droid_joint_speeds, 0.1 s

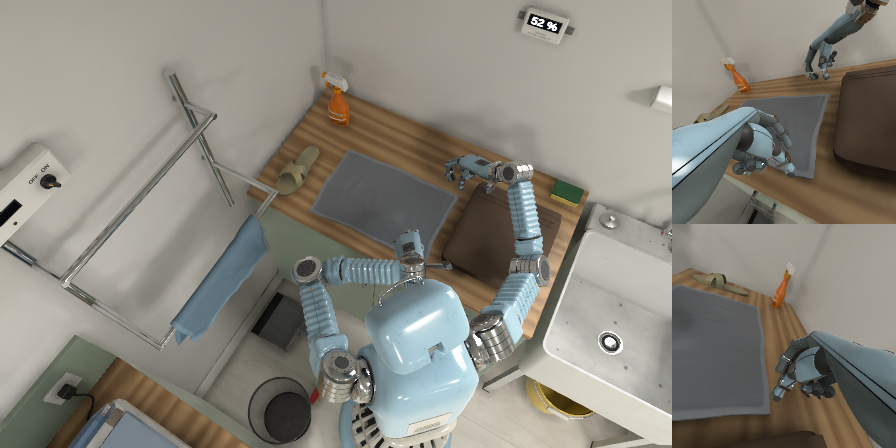R joints 40 54 7 76 71 -81 -12, 617 -362 982, -14 19 -97, 95 31 -7, 29, tips 16 66 126, 25 112 127, 7 112 127, -9 63 72, -20 61 62. L joints 76 19 -62 125 34 -106 105, 406 -152 981, -14 -28 -95, -99 10 12, 30, tips 16 -66 127, 26 -112 127, 7 -112 127, -9 -63 72, -21 -60 62. Torso joints 368. Camera -141 201 2327, 47 -9 -88, -25 -97 -4

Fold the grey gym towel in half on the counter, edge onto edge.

[-0.22, 0.01, 0.08, 0.14, 0.26, 0.03, -0.90, 0.73, 0.000, 0.000, 0.000, 0.000, 0.000, 0.000, 0.000, 0.000, 0.000, 0.000, 0.000, 0.000, 0.000, 0.000, 0.000, 0.58, -0.25, -0.54, -0.43, 0.13, 0.03, 0.01, 0.73, 0.000, 0.000, 0.000, 0.000, 0.000, 0.000, 0.000, 0.000, 0.000, 0.000, 0.000, 0.000, 0.000, 0.000, 0.000, -0.005]
